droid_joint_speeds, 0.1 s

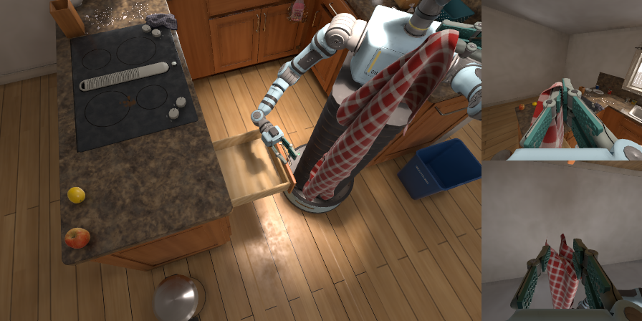R joints -4 29 74 128 -67 -109, 390 -206 990, 53 85 0, -85 53 -1, 40. L joints 111 -2 46 81 -85 165, 457 -32 1680, 15 -99 0, -98 -14 14, 2. Torso joints 472. Camera 923 -159 1970, -39 -20 -90, -45 89 0

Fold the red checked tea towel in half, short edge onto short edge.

[0.00, 0.00, 0.00, 0.00, 0.00, 0.00, 0.67, 0.00, 0.00, 0.00, 0.00, 0.00, 0.00, 1.00, 0.000]
